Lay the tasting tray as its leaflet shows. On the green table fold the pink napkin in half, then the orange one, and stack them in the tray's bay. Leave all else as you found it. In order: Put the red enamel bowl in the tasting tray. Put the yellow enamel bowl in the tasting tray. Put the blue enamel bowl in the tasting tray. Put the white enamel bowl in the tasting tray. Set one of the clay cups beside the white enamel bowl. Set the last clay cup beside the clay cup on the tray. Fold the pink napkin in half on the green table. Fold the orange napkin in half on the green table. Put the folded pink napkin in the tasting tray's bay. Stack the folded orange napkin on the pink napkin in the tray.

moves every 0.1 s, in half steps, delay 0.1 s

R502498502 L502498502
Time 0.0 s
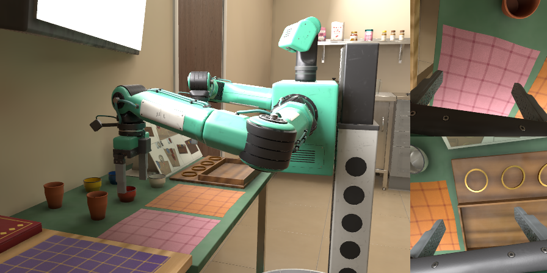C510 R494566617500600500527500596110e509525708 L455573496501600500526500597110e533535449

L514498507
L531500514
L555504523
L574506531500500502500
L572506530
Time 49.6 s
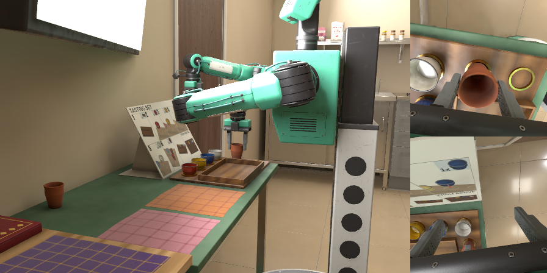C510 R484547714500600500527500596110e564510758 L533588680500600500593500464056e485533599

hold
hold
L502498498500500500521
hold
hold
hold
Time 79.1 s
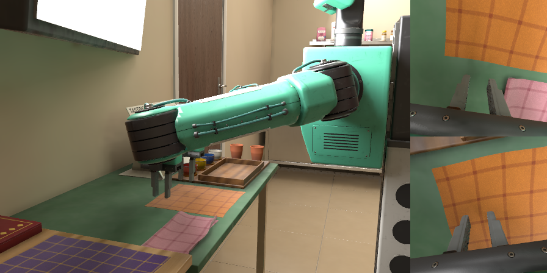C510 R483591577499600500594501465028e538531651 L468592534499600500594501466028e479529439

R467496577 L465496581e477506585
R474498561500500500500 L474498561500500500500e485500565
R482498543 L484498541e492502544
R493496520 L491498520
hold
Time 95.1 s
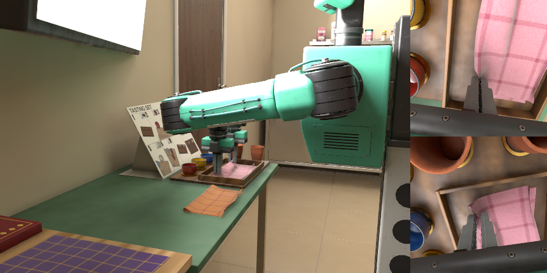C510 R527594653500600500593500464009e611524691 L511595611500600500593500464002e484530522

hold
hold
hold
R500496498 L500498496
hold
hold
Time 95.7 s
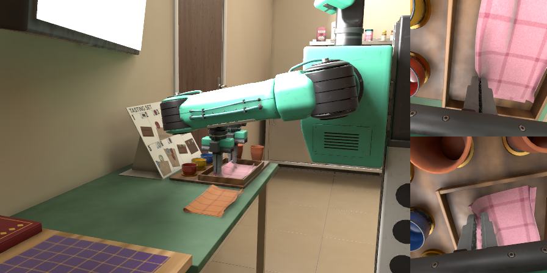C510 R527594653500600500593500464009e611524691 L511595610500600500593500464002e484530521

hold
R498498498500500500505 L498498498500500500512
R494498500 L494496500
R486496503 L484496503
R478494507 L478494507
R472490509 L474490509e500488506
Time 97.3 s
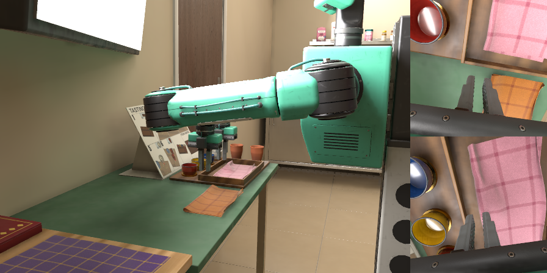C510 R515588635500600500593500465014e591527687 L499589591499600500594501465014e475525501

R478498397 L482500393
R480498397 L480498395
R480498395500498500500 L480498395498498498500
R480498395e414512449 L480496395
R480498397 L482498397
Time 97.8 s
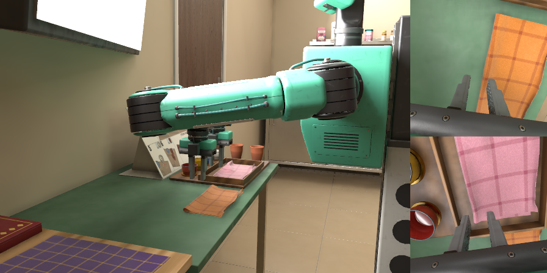C510 R509588607500600500594500466027e569532677 L493588564500600501594501466027e471523473

R480498403 L482498401
R483502413 L484502411
R490510440 L490512440e514498441
R495516466 L497522470e507502472
R500512488498498502500 L500516492
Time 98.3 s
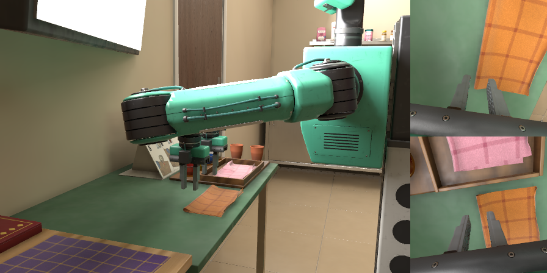C510 R504589584501600501594500466027e551535664 L488589540500600500594500466027e475522449

hold
L502498500
R502498500500500500500
hold
hold
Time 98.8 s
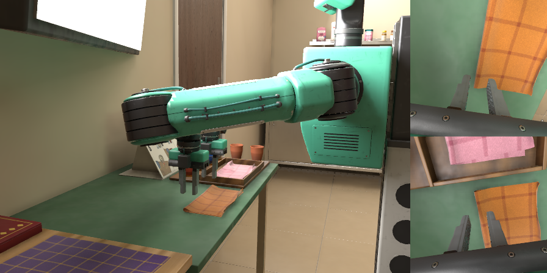C510 R504591582500600500594500467027e550536663 L488592539500600500594500466027e475523448

R502500502
L504500502
hold
hold
hold
R506512500 L504512498
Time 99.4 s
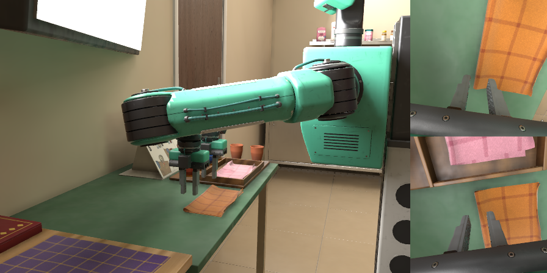C510 R504591583500600500594500467027e550536663 L488592539500600500594500466027e475523448

R510526500 L504526496
R512540500500502500500 L506540494
R512546500 L506544494
R508538500 L504538496
R504528500500500500494 L502526498500500502493
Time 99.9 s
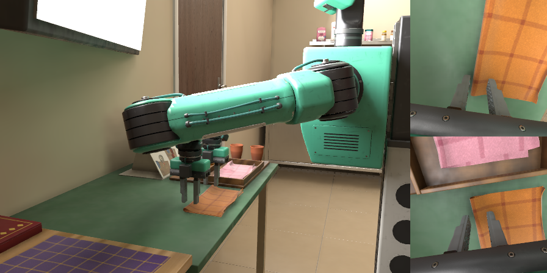C510 R505599582500600500594500466027e552540663 L489600538500600500594500466027e476527448

R504514498 L504514500
R504504498500500500488 L504504500500500500492
R504502500 L504504500
R504502500500500500494 L504504498500500500493
R506502498 L506504498
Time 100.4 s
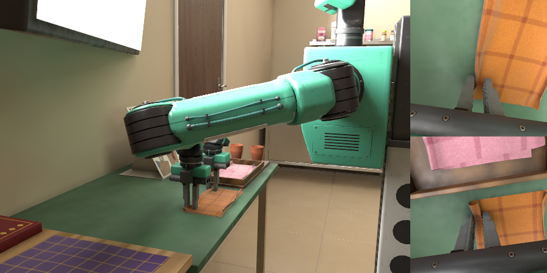C510 R506602582501600500594499466014e552542662 L490603538500600500594500466015e476529448

hold
R508502498 L510506496
R508502498
L510506496
L508506496500500498500
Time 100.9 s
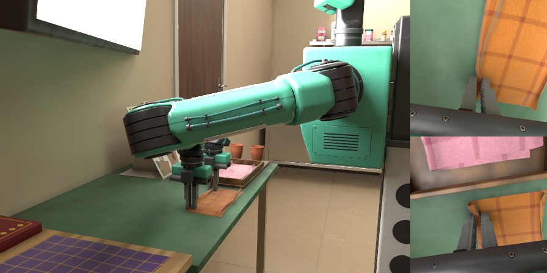C510 R507602582500600500594500466009e552542662 L490603538499600500594501466008e476529448

hold
hold
R512484498 L514486495
R518462495 L522464491
R522434491 L526436491500500500495
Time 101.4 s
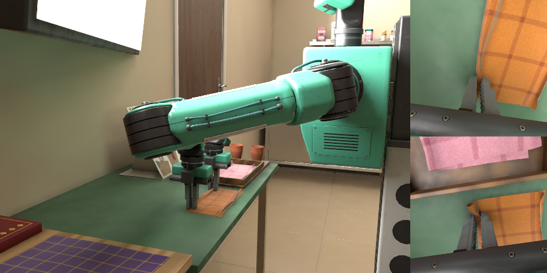C510 R508601582501600500594499466009e552542663 L491602537500600500594500466006e476529447

R526418491 L526420491e496458494
R528412491 L528412491e496454494
R528410491 L528410491e498456496
R528406491 L528404491e498454498
R530402493 L530402493e496446500
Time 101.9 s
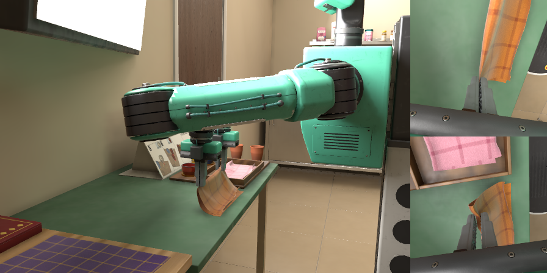C510 R514581580500600500594500466009e551533664 L498582535499600500594501466002e476519445

R534404509 L536404511
R539414530e523432533 L541414534498502498500
R545444564500502500500e560430558 L545446566
R548474590e593458572 L546476590500502500500
R548494602e613490576 L546496602
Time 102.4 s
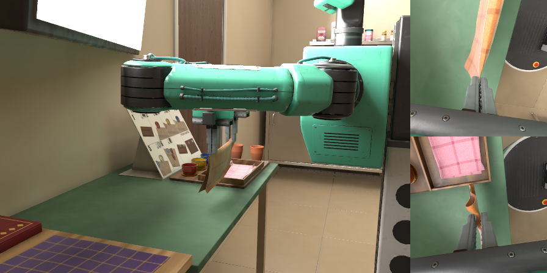C510 R523559585500600500594500466009e555517671 L507560541500600500594500466002e473506455

R546500602500502500500e621498567 L546498604500502500500
R548500598 L546498600
R548498598 L548500598
R550498600 L550500600
R550500598 L548500598
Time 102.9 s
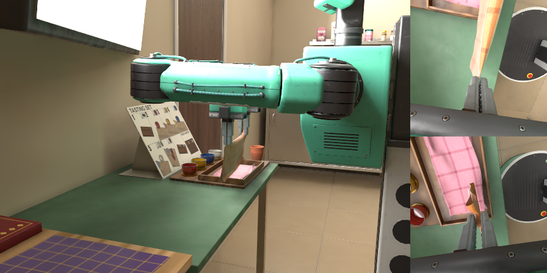C510 R536558612499600500594500465009e588515688 L519559568500600499594500465002e472505489

R550498598 L550500598
R550500594 L550500594
R546506588 L546506588
R535518577 L537516581e535506577
R510536552 L512536554
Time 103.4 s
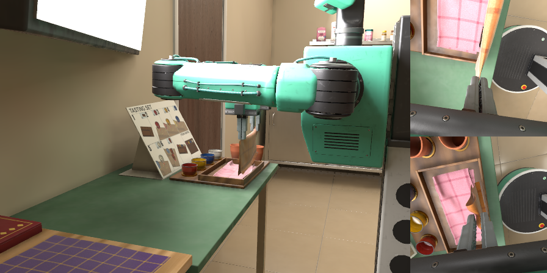C510 R549559638499600499594500465009e624513691 L532560594500600499594500465002e480506517

R485552525 L485552525
R464558511502500498500 L462560511
R454556512 L452558512
R453554516 L451556516
R455554516 L453554516
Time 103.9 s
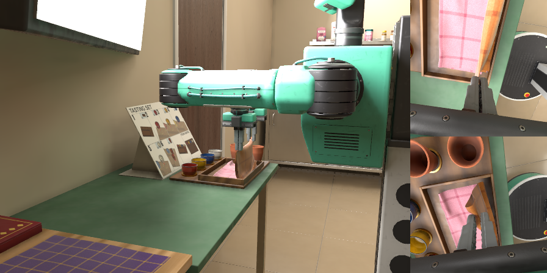C510 R544572647501600500593499464009e625516691 L528573604500600499593500465002e483513523

R457552516 L455552516
R459550514 L457550514
R460546512 L461546514e502518500
R464542511 L464544511
R470536509 L470536509
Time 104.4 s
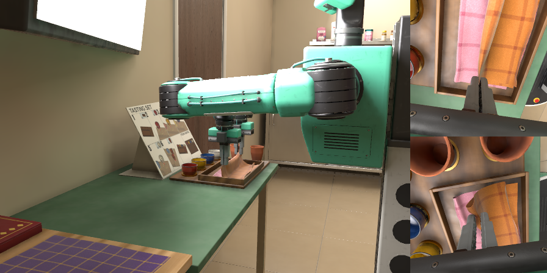C510 R532587652501600500593499464009e615522691 L516588608500600499593500464002e483520522

R476528507 L476530507
R488516502 L486516505
hold
R502498498
hold
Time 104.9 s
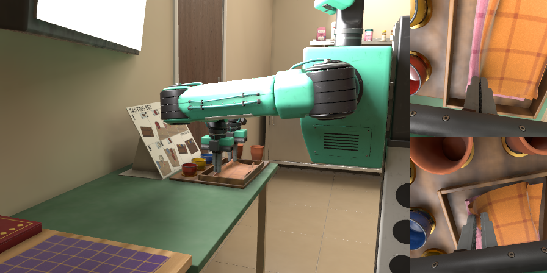C510 R527593653500600500593500464009e611525690 L511594610500600499593500464002e484523523

hold
hold
R500496498 L500498496
R500496496
hold
hold
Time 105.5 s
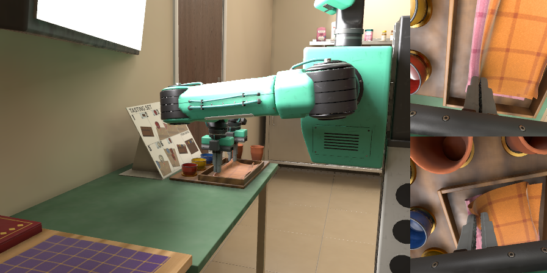C510 R527593653500600500593500464009e611525690 L511594610500600500593500464002e483523522

hold
R498498498500500500505 L498498498502500500512
R494498500 L494498498
R486496505e484498499 L484496503
R478494507e478496499 L476494507
R472490509 L474490509
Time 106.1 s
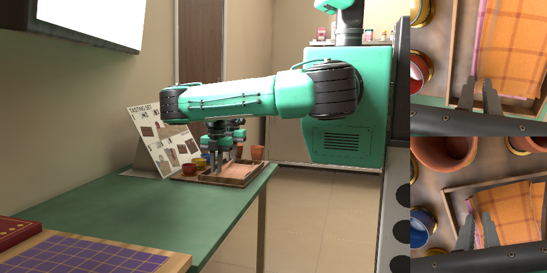C510 R526593654500600500593500464014e610525690 L509594611500600500594500465014e483523522

R472482507 L474484509
R482470505 L482470505
R494460500500500500512 L494460498500500500512
R512450490 L512450488
R525444479500500500527 L525442479500500502525
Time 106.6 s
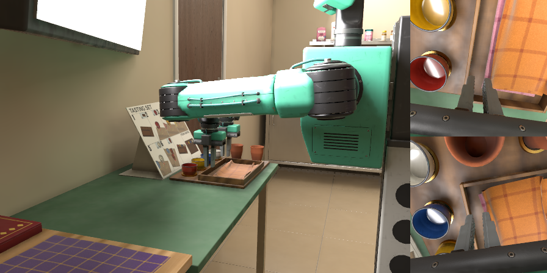C510 R520587656500600500593499464015e606524690 L504588613500600500593500464017e483521522

R535434471 L535432471e489460484
R537424467502500500513 L539424466500500500512e492456488
R537426467 L539424468e491460486
R533438473500500500505 L533434471498500498506
R525454479 L527452477
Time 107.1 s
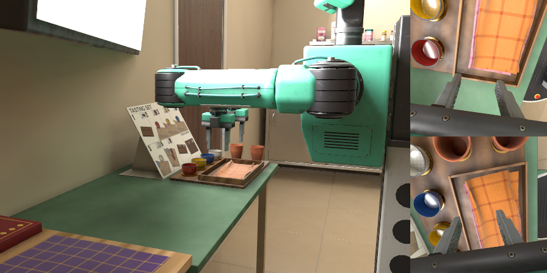C510 R528570649500600501593500464055e610518691 L512571606499600501594501465054e480510518

R517466485 L517466485
R508482492 L510482492
R504494496
hold
hold
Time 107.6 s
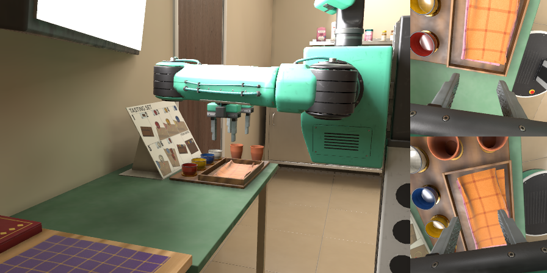C510 R532563646500600500593500464060e612516691 L516563603500600500593500464060e480507517

R506516504500500500487
R511536514500500500460
R517562525
R521580531500500500467
R523588529
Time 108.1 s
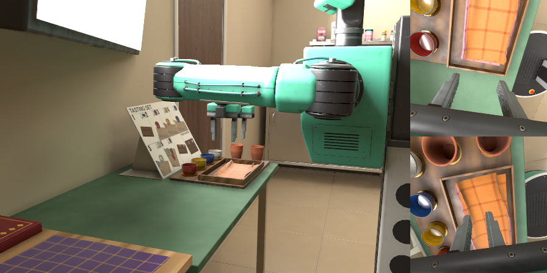C510 R534571649500600500593500465020e616518691 L516563603500600500593500464060e480507517

R523588523
R520576511
R518560499
R522542491
R530530487
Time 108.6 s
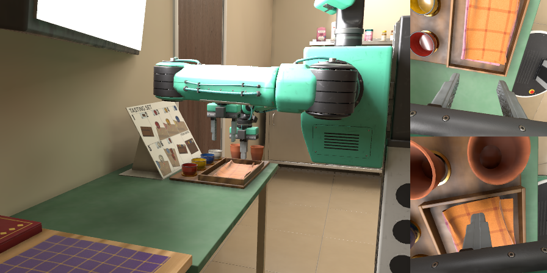C510 R539592654501600500593499464000e623522691 L516563603500600500593500464060e480507517

R532514487
R530504487
R530498487
R530496487
R530494487
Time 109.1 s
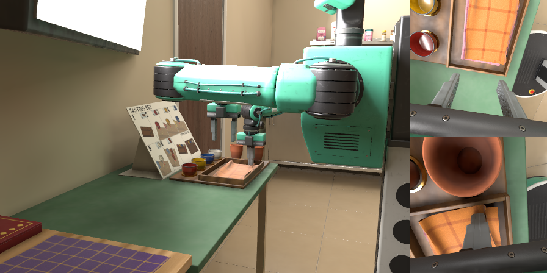C510 R547597651500600500593500464000e628521690 L516563603500600500593500464060e480507517

R526488489
R514470493
R504454498
R500450498
R500458498
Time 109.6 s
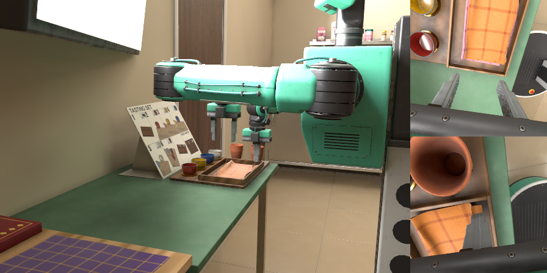C510 R552591650500600500593500464000e633518690 L516563603500600500593500464060e480507517

R500474498
hold
hold
hold
R502468496
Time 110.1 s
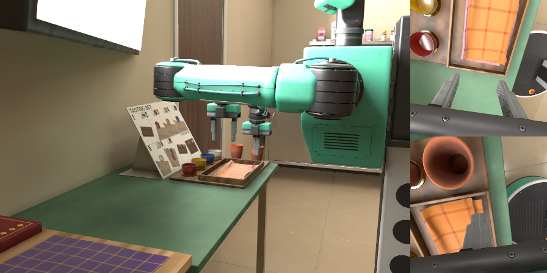C510 R551586650500600500593499464000e634517690 L516563603500600500593500464060e480507517

R504436492500500500540
R506414490500500502540
R506408490500500500540e500478502
R504424492500500500540
R502448494500500500520 L500498498
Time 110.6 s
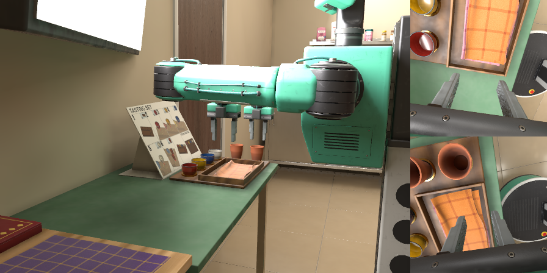C510 R552568648500600500593500464050e635514690 L516563603500600500593500464060e480507517

R502474496
R502490496
hold
hold
hold
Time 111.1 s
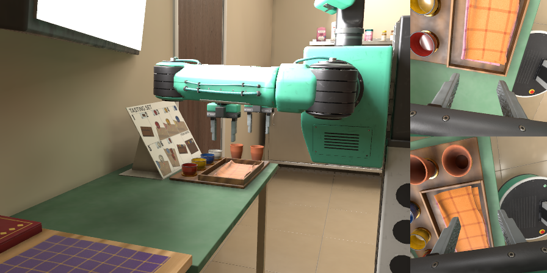C510 R552563648500600500593500464060e635513690 L516563603500600500593500464060e480507517

hold
hold
hold
hold
hold
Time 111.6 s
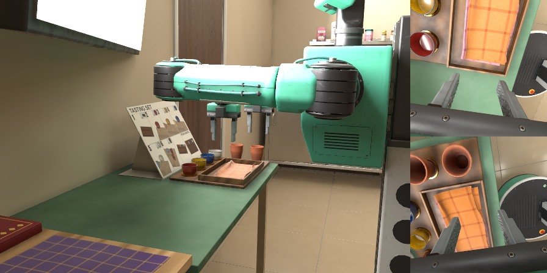C510 R552563648500600500593500464060e635513690 L516563603500600500593500464060e480507517

done
